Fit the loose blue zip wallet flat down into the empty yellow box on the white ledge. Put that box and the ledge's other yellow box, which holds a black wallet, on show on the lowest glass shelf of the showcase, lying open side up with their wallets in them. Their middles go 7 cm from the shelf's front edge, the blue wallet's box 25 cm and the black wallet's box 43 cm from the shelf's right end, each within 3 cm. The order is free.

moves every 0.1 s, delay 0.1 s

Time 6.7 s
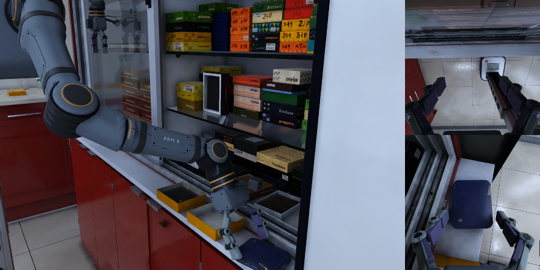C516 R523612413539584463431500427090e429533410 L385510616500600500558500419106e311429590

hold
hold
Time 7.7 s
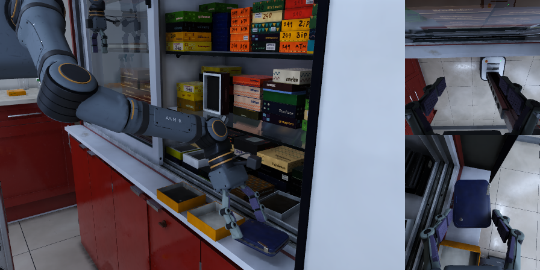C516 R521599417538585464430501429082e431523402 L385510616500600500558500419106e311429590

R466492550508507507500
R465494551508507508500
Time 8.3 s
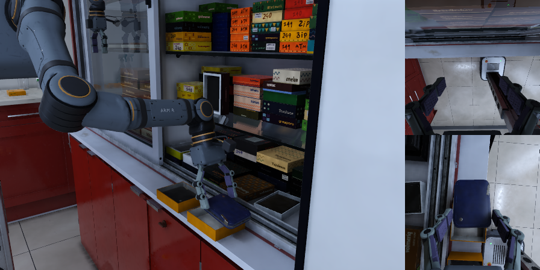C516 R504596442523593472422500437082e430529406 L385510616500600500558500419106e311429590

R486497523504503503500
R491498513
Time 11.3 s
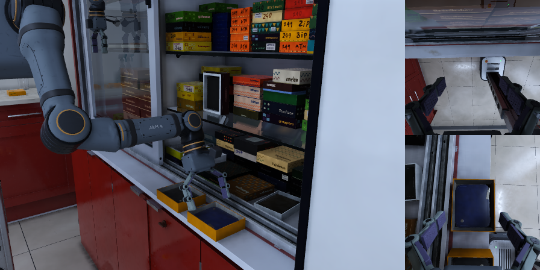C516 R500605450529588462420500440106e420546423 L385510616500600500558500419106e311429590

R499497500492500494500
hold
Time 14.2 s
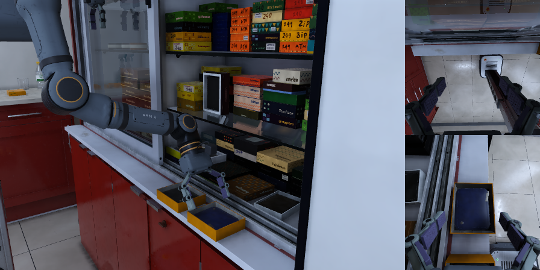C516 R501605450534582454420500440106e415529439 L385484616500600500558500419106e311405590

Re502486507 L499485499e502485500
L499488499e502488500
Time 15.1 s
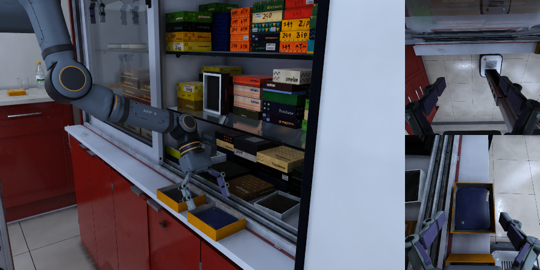C516 R501605450534582454420500440106e416523442 L384479616500600500558500419106e311398590

R499508498
R498510499
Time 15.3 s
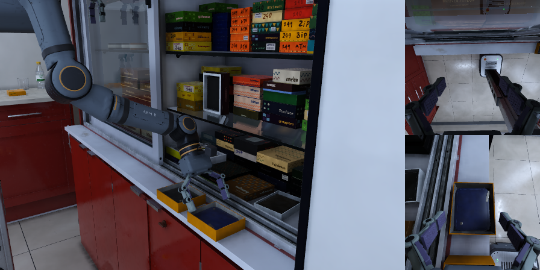C516 R501606450535582455420500439106e416523442 L384479616500600500558500419106e311398590

R498510500
R499507500
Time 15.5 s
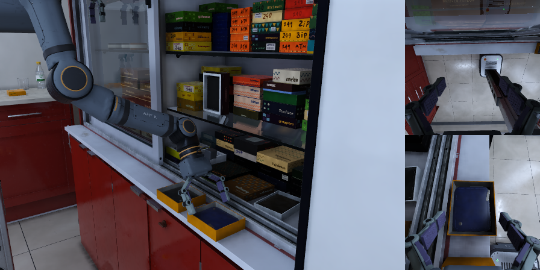C516 R500608450535582455420500439106e416523443 L385479616500600500558500419106e311398590

R499504499
hold
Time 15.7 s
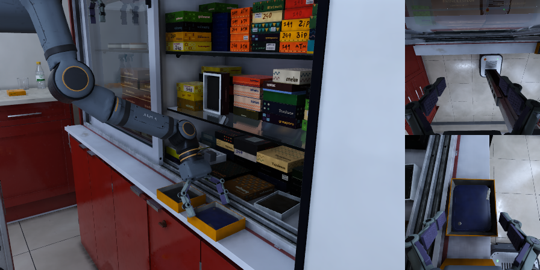C516 R500610450535582455420500439106e417523444 L385479616500600500558500419106e311398590

R499500499
hold
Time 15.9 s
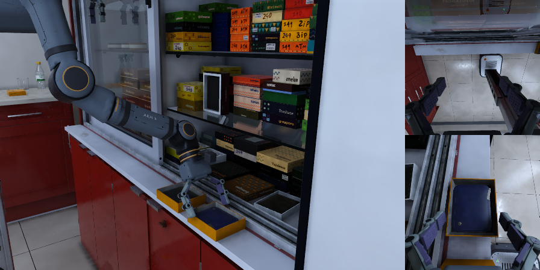C516 R500610450535582455421500439106e417523445 L385479616500600500558500419106e311398590

R500499499500500500489
hold
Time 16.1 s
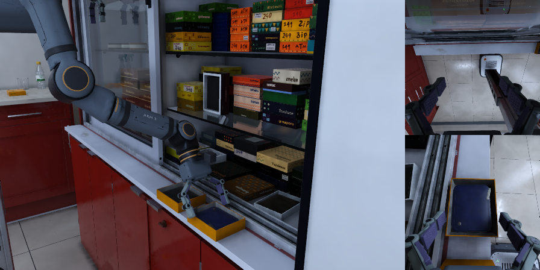C516 R500610450535582455421500439106e417523445 L384479616500600500558500419106e311398590

hold
hold
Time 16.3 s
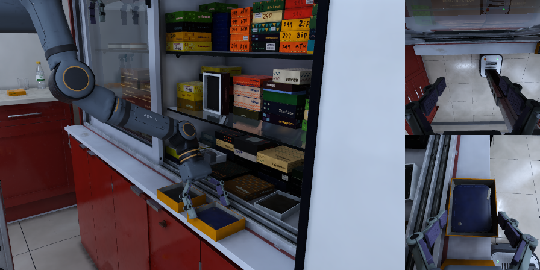C516 R500610450535582455421500439100e417523445 L384479616500600500558500419106e311398590

R499500499
hold
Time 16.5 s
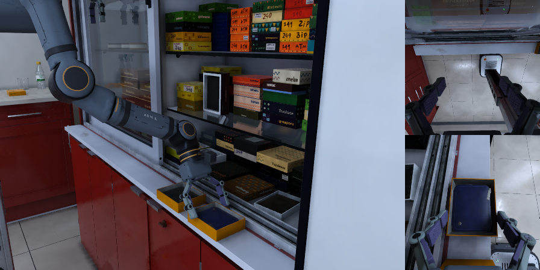C516 R500610450535582455421500439098e417523445 L384479616500600500558500419106e311398590

R499496499
R499489500
R500478500500499499500
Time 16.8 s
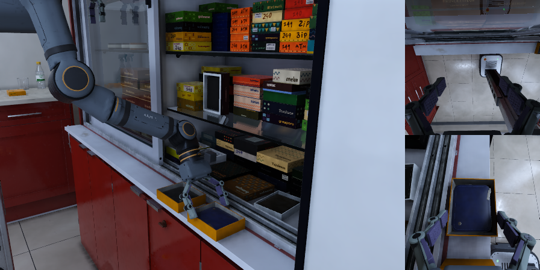C516 R500609450535582455420500439098e417523444 L385479616500600500558500419106e311398590

R500468499500497499500
R499464498500494500500
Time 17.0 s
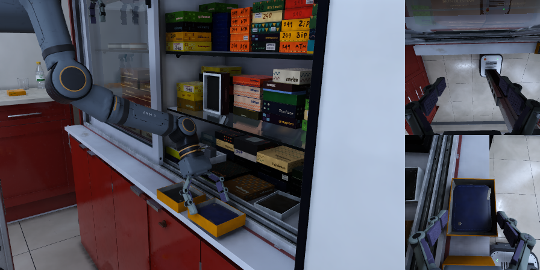C516 R500605450535582455421501439098e416523443 L385479616500600500558500419106e311398590

R499464497500491500500
R499470498500490500500
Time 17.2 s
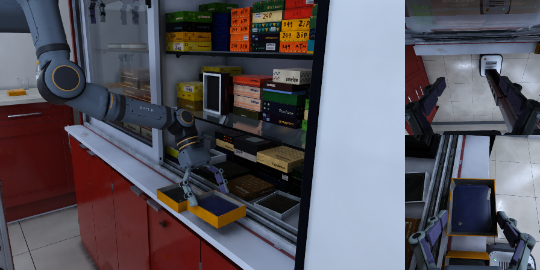C516 R500599450537582457423501436098e414523438 L385479616500600500558500419106e311398590

R499478499499491500500
R499486500499494500500
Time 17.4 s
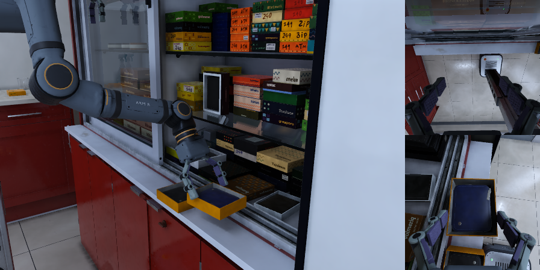C516 R500594449540582459428501431098e412522434 L384479616500600500558500419106e311398590

R499492500
R499496499500499500500 L499499500
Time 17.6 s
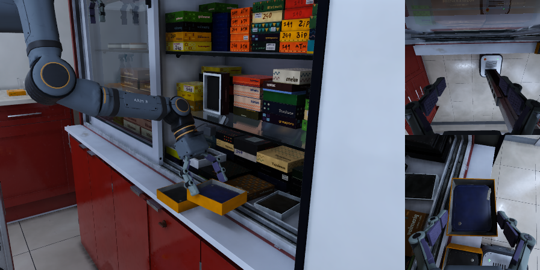C516 R500592450541582460430500428098e411521431 L384479616500600500558500419106e311398590

R499498499
hold
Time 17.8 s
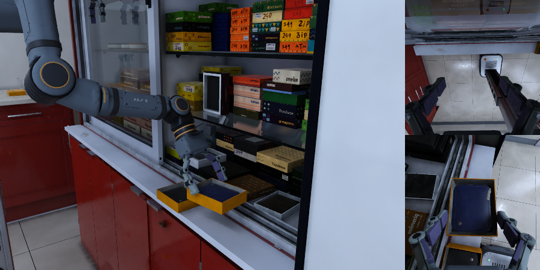C516 R500591450541582460430500428098e411521431 L385479616500600500558500419106e311398590

hold
R504497494500497499500
R509495489500493499500
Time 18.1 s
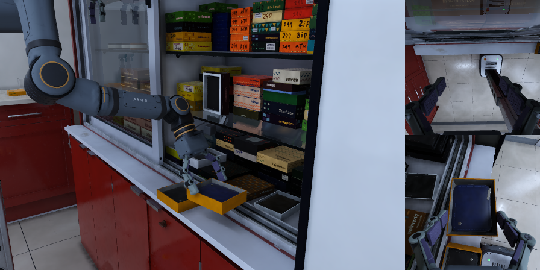C516 R500591449541582460431500428098e411521430 L385479616500600500558500419106e311398590

R515491481500487500500
R520489475500483500500
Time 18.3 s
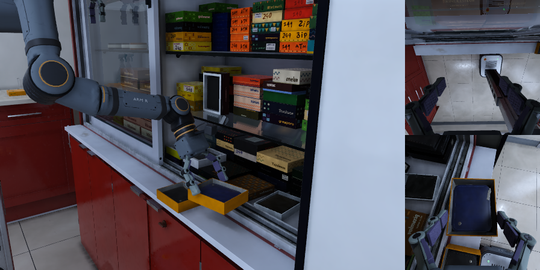C516 R501591448543582462433501426098e411520428 L384479616500600500558500419106e311398590

R524487470500480500500
R526486468500479500500
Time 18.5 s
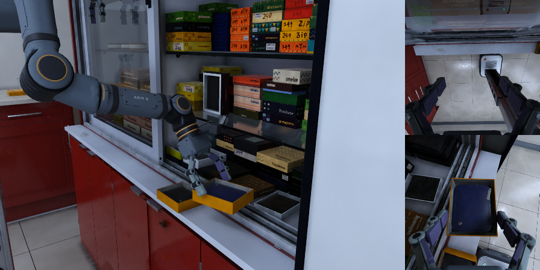C516 R504589444546582466440500420098e413517422 L385479616500600499558500419106e311398590

R528486468500478500500
R529485467500477500500
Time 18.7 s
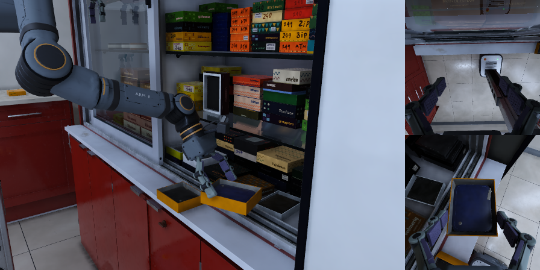C516 R509587439550582472451500413098e416512415 L385479616500600500558500419106e311398590

R529485467500477499500
R528484467500477499500
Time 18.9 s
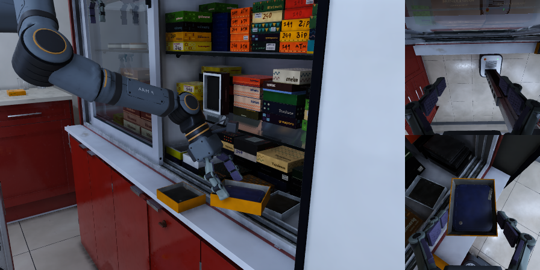C516 R514585433553582480464500407098e419505408 L385479616500600500558500419106e311398590

R527484469500478499500
R526482471500478500500
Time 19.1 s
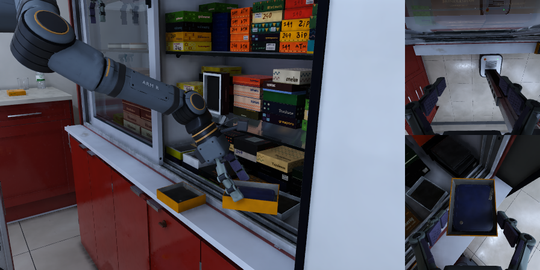C516 R520583427556582487477500403098e423498403 L385479616500600500558500419106e311398590

R523480476499478500500
R520476483499478499500
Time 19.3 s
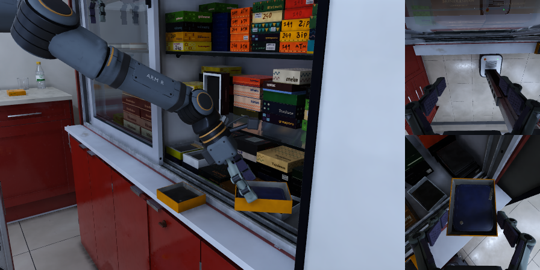C516 R523581423557582493487501401098e426492400 L385479616500600500558500419106e311398590

R516472492499478499500
R514467500500478499500
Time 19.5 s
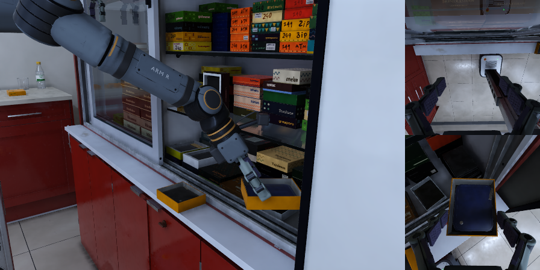C516 R528577418557582503505500400098e429487398 L385479616500600500558500419106e311398590

R512464506500478500500
R511462509500478500500
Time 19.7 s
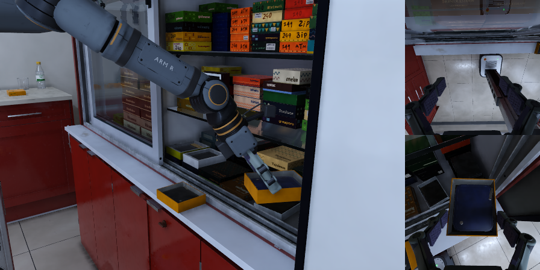C516 R531572418557582510518500402098e432481396 L385479616500600500558500419106e311398590

R510462511500477500500
R509463511500477500500
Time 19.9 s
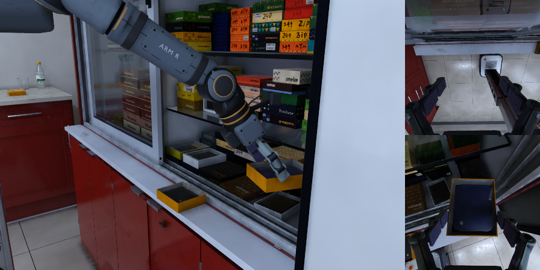C516 R534565419555582518531500405098e436474395 L385479616500600500558500419106e311398590

R508463513500477500500
R508463516500478500500
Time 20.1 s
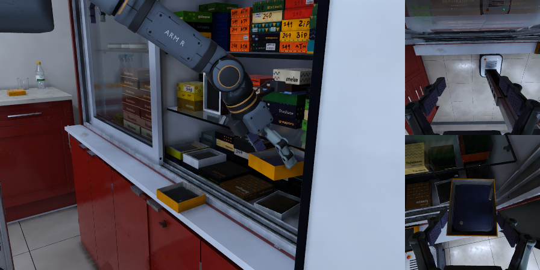C516 R536559421551582525544500410098e439467395 L385479616500600500558500419106e311398590

R507469526501482499500
R507476536501487499500
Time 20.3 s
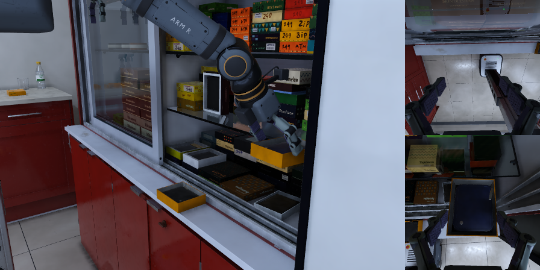C516 R537553423547582531556500417098e442462396 L385479616500600500558500419106e311398590

R507486544500493500500
R508494552500498500500
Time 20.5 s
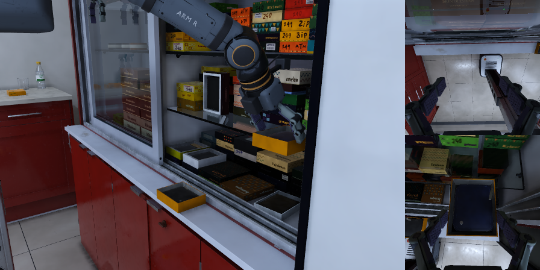C516 R539549429545582536563500423098e442464397 L385479616500600500558500419106e311398590

R509501559500502499500
R513505563500504499500
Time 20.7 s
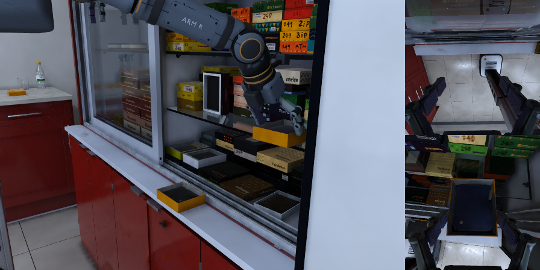C516 R541547437543582537565500424098e441474399 L385479616500600500558500419106e311398590

R517507562500505499500
R520507556500505499500
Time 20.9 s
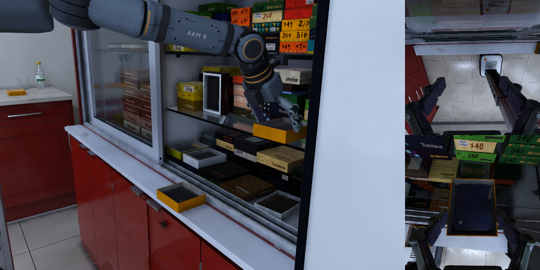C516 R543549448544582536564500423098e441485404 L385479616500600500558500419106e311398590

R519507547501504499500
R514506534500503499500
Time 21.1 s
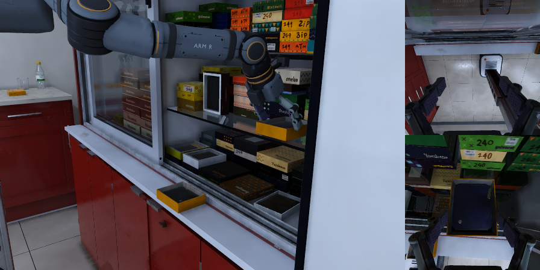C516 R547550458545582535561500421098e443494415 L385479616500600500558500419106e311398590

R509507521500502499500
R504508509
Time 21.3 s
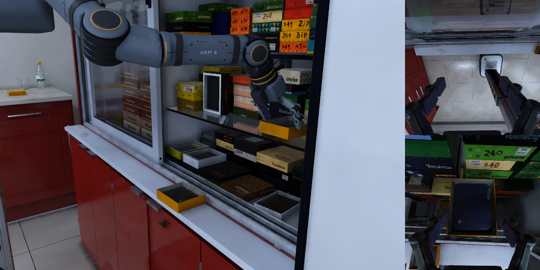C516 R550552466545582534560500420098e446499423 L385479616500600500558500419106e311398590

R500508502
hold
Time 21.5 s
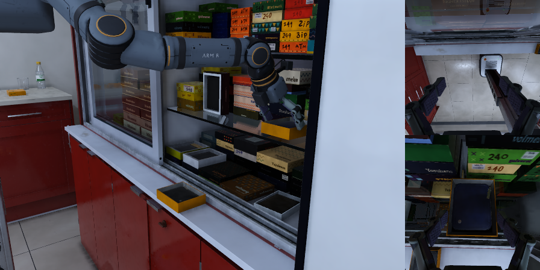C516 R551553468546582534559500419098e446500426 L385479616500600500558500419106e310399590

R499502499500500499508
hold
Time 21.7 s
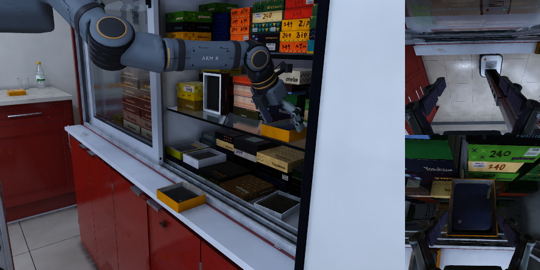C516 R551554468546582534559500419098e446501427 L385479616500600500558500419106e310399590

R499499500
hold
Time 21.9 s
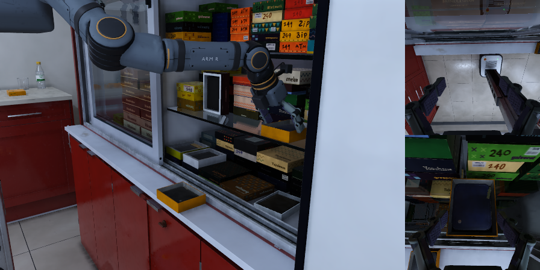C516 R551555468547582534559500419099e446501427 L385479616500600500558500419106e310398590

hold
hold
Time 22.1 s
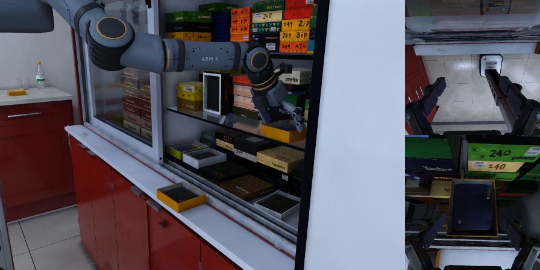C516 R551555468547582534559499419106e446501427 L385479616500600500558500419106e311398590

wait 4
R498498500
hold
R498498500
hold
hold
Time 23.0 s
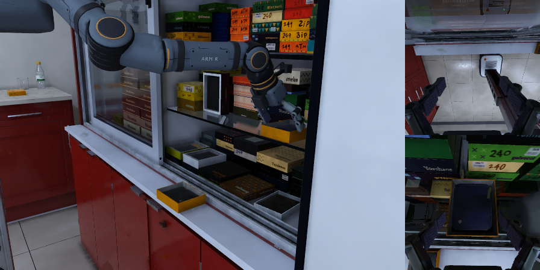C516 R551554468547582534559499419106e446501427 L385479616500600500558500419106e311398590

R494492497
R489485494500499500500
R481484490500495500500
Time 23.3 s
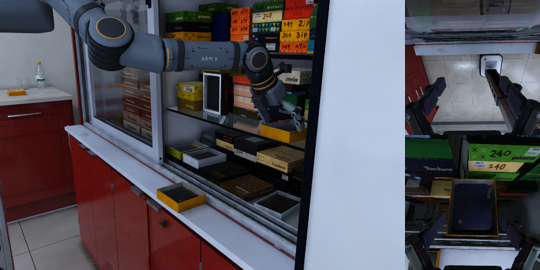C516 R551554468547582534559499419106e446501426 L385479616500600500558500419106e310398590

R473488488501490500500
R465493486501485500500
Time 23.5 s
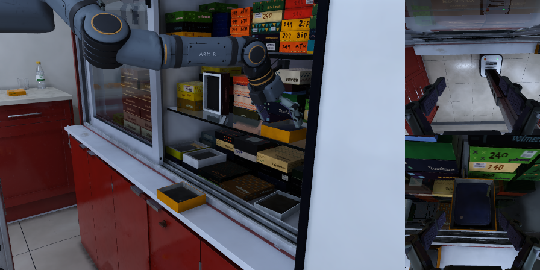C516 R548551467546582534560499420106e444499421 L385479616500600500558500419106e310398590

R459496485500480501500
R456497485500478501500
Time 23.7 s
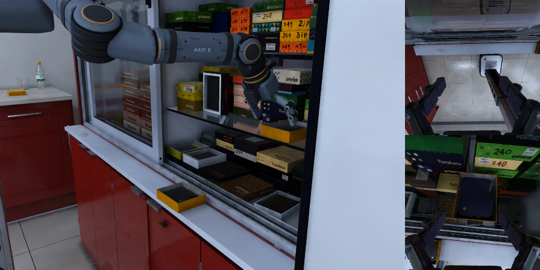C516 R543550464544581538566499425106e442495414 L385479616500600500558500419106e310399590

R456498485501477501500
R456498485501477501500
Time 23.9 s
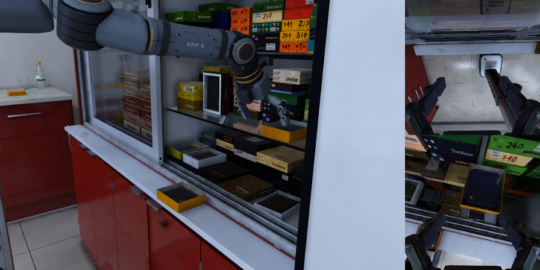C516 R536550462538582543575499434106e440489406 L385479616500600500558500419106e311398590

R456499486501477501500
R457503490500477500500
